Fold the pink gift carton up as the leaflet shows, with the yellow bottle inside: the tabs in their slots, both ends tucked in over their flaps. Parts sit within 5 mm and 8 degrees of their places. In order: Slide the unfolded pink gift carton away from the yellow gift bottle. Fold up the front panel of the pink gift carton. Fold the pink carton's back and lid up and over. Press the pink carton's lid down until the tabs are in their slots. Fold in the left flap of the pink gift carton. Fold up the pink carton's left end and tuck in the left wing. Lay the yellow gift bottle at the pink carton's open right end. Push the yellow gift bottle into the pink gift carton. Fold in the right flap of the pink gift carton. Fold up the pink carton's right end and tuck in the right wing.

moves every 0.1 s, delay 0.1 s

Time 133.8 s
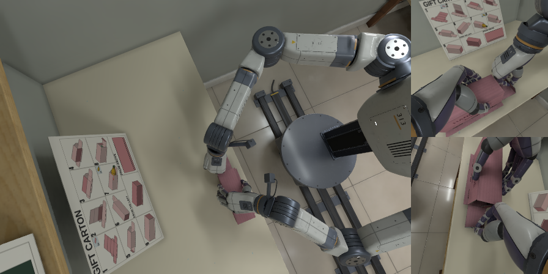C580 R516744275501595530494530405000t514542624i516554624m507546563r490543556l478542551e552688357 L526730249488590542597501526064t514491625i521409628m503415626r488415622l472414609e621725200

R499488504498500500500 L499504504496500499500
R500483502496500500500t505518492 L498505505495500498500
R502483498496499500500 L498506505495500498500
R503485494496500500500 L498505504495500498500
R504486491496500500500e499495499 L499506504495500498500
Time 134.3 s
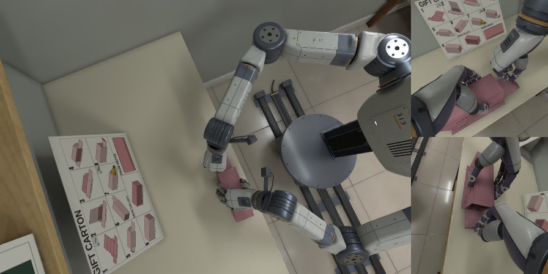C580 R516737276501597526494526404000t514542623i516554624m507545563r490543556l478542551e552686359 L526732251490593536597500526064t514491625i521409628m503415626r488415622l472414609e619724201

R505486489496500500500e499495498
R505487489496500500500e499495498 L500502501
R503491492497500500500
hold
hold
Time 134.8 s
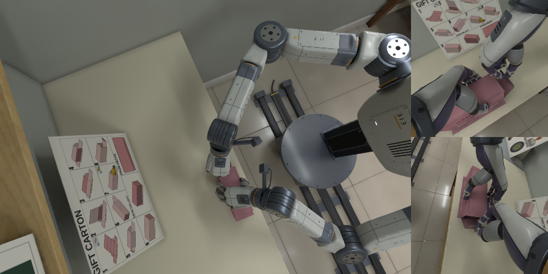C580 R518731271500598520494520402000t515543623i516555624m507546563r490543556l478542551e551684358 L525733251491594533597500526064t514491625i521409628m504415626r488415622l472414609e618723202

Rt506517493i503485494
hold
Rt503509497i501492497
Rt499500500i499499500
Rt499497500i499502500
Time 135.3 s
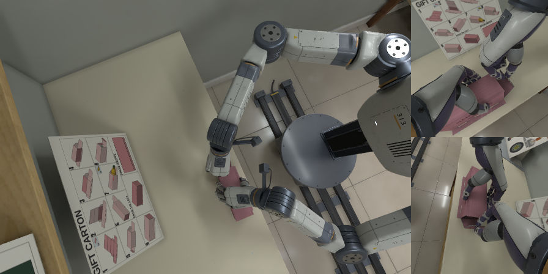C580 R517731271500598520494520402000t515543623i517555625m507545563r490543556l478542551e551684358 L525733251492594533597500526064t515491625i521409628m504415626r488415622l472414609e618723202

Rt500496500i499504500
Rt500489500i498509500m500500502r500499502l500499501
Rt500487500i498509500m500497504r500500504l501497503
Rt501487500i499505500m500497506r500499503l501498506
Rt501491500m500499504r500498506l501499504
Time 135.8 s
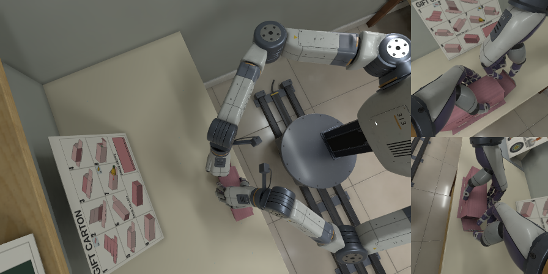C580 R518731271500598520494520402009t514530624i515564625m507544565r490542559l478540553e551684358 L525733251492594533597500526064t515491625i521409628m504415626r488415622l472414609e618723202

R500499502496503500500i500501501m500500503l500500502
R500497505491507501500t501501500m500500502r500500503l500500502
R500495509487510502500t500504501m500500502r500500502
R500494510485511502500m500500502r500500502
R500495510485512502500m499500502l500500502
